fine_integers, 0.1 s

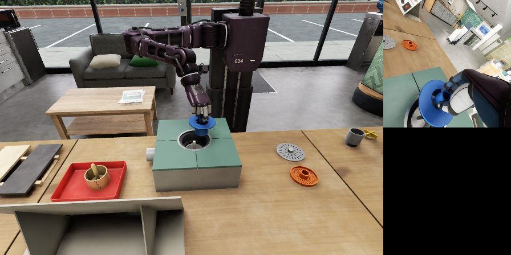R 436 -234 192, 0 0 -100, 91 41 0, 14, tips 12 24 104, 20 52 106, 5 49 105, -8 35 47, -18 35 43. Base. Camera 1027 -313 567, -82 6 -57, 8 100 -1
43581,-23382,19188,17037,26374,20,1421,1233,2381,10433,1983,5182,10573,484,4943,10472,-850,3536,4750,-1817,3549,4293,0,0,0

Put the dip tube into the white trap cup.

43373,-25108,18507,17350,26169,6,37,1430,3808,10034,1829,4243,10274,540,4490,10285,-857,3549,4724,-1786,3555,4301,5,-21,0
